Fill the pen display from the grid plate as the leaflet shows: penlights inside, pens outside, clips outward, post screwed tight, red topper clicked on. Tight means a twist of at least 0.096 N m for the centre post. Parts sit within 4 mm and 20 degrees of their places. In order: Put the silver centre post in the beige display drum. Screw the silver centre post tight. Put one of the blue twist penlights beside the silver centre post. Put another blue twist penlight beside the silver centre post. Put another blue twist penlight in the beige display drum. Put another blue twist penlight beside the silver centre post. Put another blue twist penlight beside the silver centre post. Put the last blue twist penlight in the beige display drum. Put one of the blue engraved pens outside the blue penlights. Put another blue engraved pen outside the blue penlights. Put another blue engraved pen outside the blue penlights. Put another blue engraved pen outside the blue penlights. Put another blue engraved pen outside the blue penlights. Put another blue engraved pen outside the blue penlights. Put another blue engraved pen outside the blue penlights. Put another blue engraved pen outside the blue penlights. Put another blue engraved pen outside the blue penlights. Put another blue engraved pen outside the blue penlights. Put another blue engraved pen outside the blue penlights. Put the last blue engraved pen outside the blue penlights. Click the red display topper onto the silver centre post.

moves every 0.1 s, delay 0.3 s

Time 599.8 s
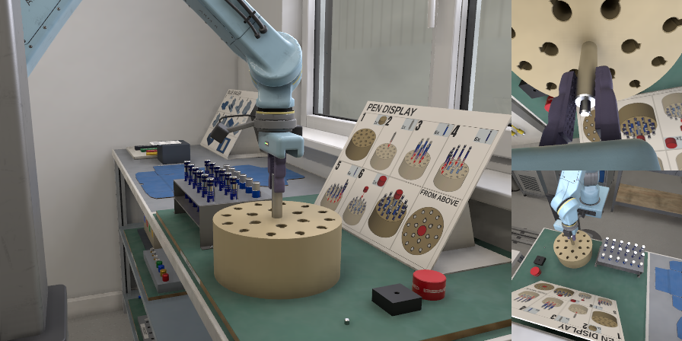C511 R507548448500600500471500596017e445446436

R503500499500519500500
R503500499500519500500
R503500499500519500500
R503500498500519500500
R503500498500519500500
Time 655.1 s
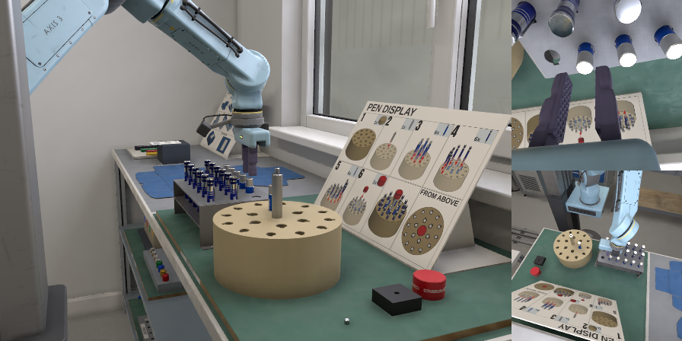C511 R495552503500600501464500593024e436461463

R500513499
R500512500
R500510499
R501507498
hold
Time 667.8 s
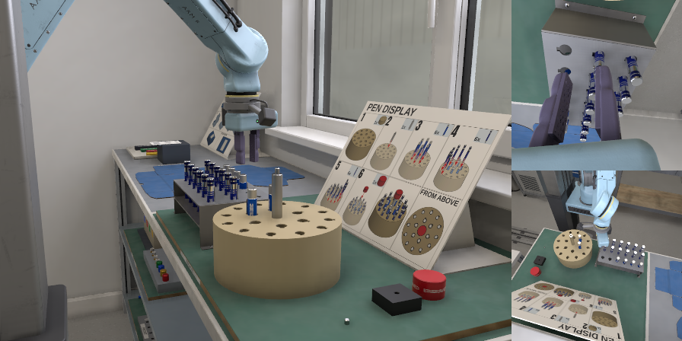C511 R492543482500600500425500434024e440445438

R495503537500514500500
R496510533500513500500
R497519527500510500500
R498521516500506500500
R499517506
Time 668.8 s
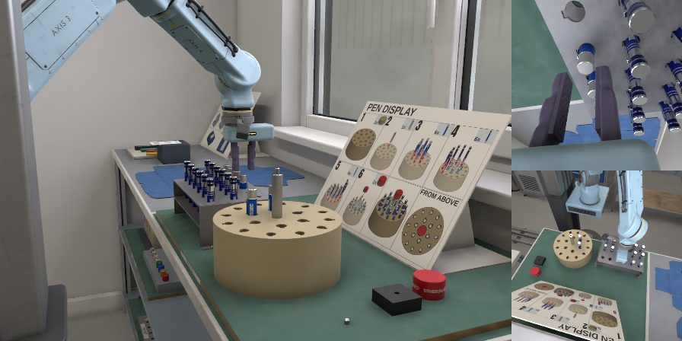C511 R489552509500600500407500464024e440459458

R501513500
R502515501
R502513501
R501508500
hold
R500500500500501500500
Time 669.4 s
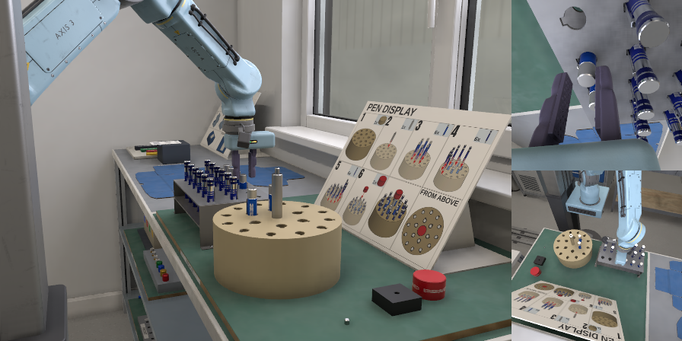C511 R490557509500600500407500464024e442461460

hold
hold
R500499500
R500499500500500500487
hold
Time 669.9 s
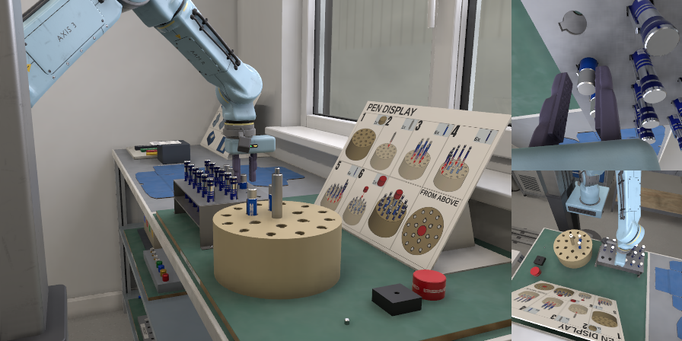C511 R490559509500600500407500465024e442462460

hold
hold
hold
hold
R500500500500500500495
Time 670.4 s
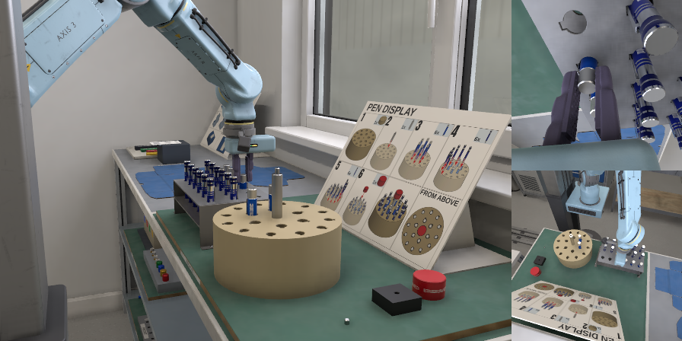C511 R490559509500600500407500465015e442462460

R500500500500500500504
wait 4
R500493500
R500483500
R500471500
R500462499
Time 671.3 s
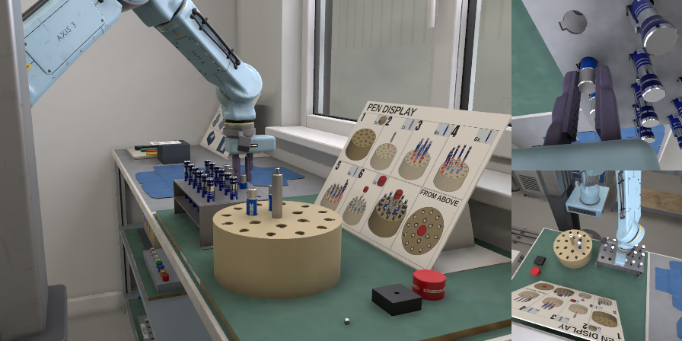C511 R490559509500600500407500465015e442462460

R500458499
R500458499
R500458499500501500500
R500460496500505500500
R501463490500512500500
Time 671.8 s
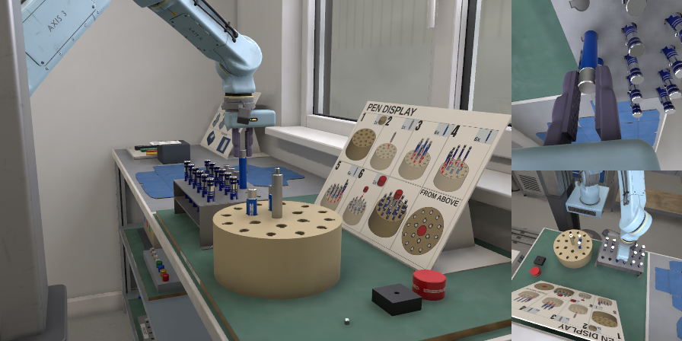C511 R490543508500600500406500465015e439456456

R502469485500519501500
R503481481499523501500
R504492479499525500500
R503499479500525500500
R503500479500525500500
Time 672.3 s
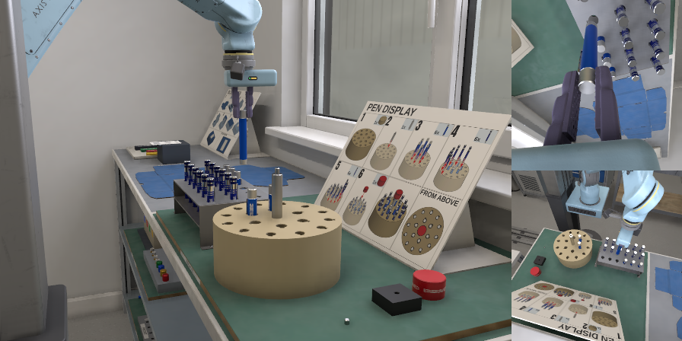C511 R490522504500600501402500481015e434449449

R503501479500526500500
R503500480500526500500
R504499478500525500500
R504500479500525500500e493496498
R504500479499525500500
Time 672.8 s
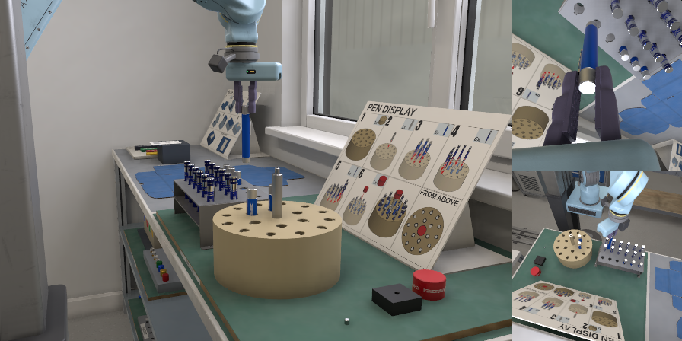C511 R492520494500600500403500524015e431445445

R503500479499526500500
R504500479500525500500
R503500479500525500500
R503500479500526500500
R503500479500526500500
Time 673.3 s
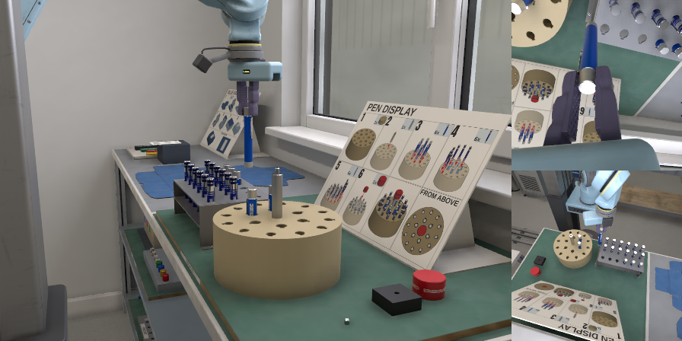C511 R494520481500600500429500571015e427442442

R504500479500525500500
R504500479500525500500
R503500479500525500500
R503500479500525500500
R503500479500525501500
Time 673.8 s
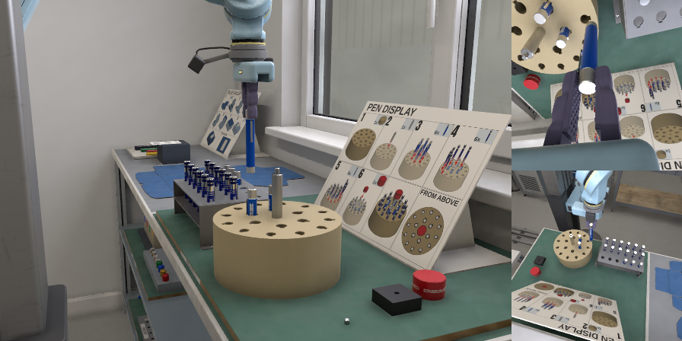C511 R496520470500600500471500596015e425440440

R503500478499526501500
R503500478499526500500
R503500479500525500500
R504500479500525500500
R504500479500526500500
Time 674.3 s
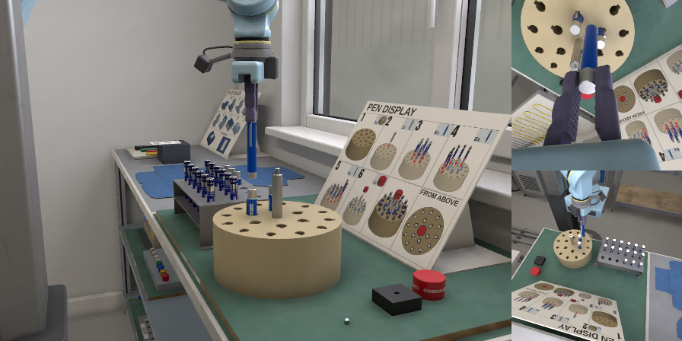C511 R498520458500600500519500598015e424439439

R503500479500526500500
R503503480500525500500
R504516483500521500500
R503528486500516500500
R501528492500509500500
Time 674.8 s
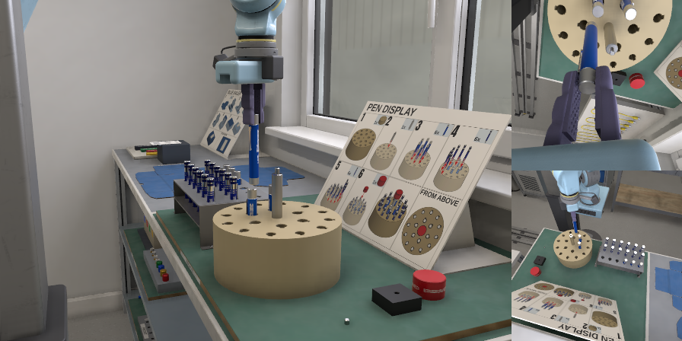C511 R499520446500600500563500577015e424439439

R499520497
R499510500
hold
hold
R500500500
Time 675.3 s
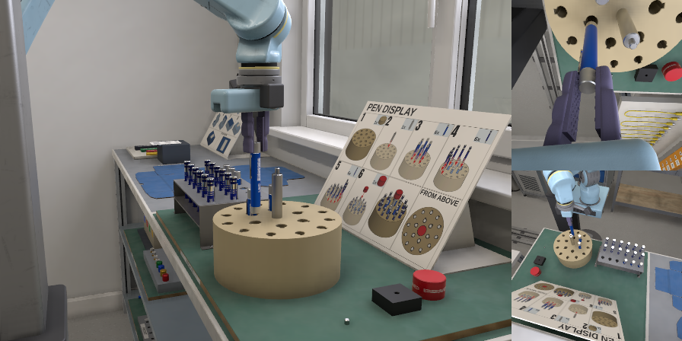C511 R500532440500600500580500560015e428443443

R500502500500501500500
R500505500
R500505500
R500505500
R500504500
R500504501
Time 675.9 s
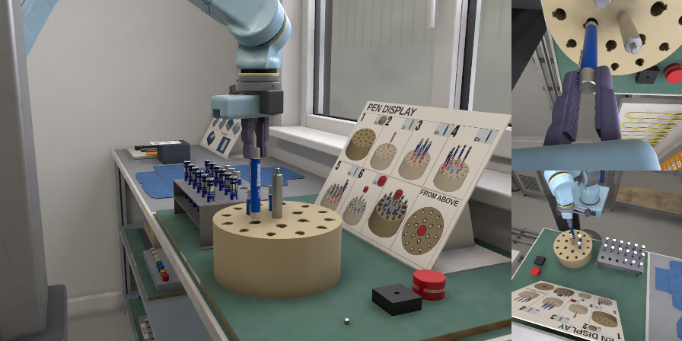C511 R500533440500600500581500559015e429443444

R500504500
R500504500
R500504500
R500504500
R500505500
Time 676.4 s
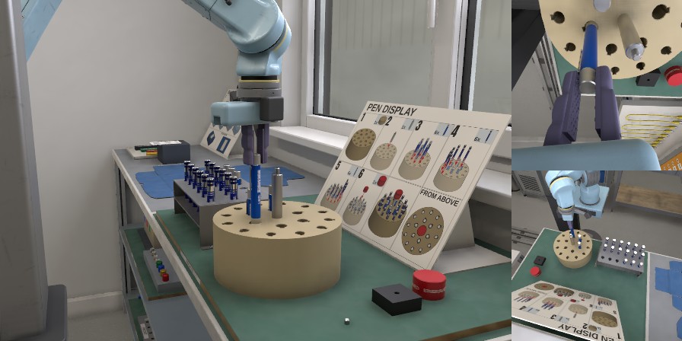C511 R500536441500600500581500559015e429444445

R500505500
R500505500
R500505500
R500506499
R500506499
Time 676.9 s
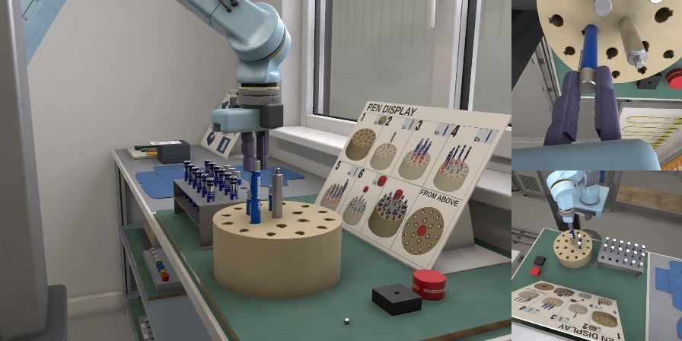C511 R500538441500600500581500559015e430445446

R500506500
R500505501
R500505501
R500505500
R500506499
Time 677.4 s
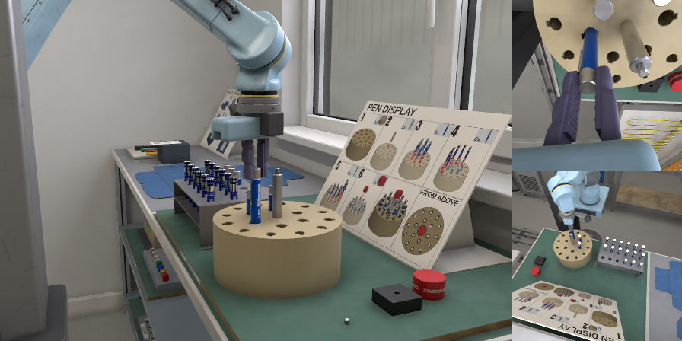C511 R500542440500600500581500559015e432446447

R500506500
R500506500
R500506500
R500505500
R500505500
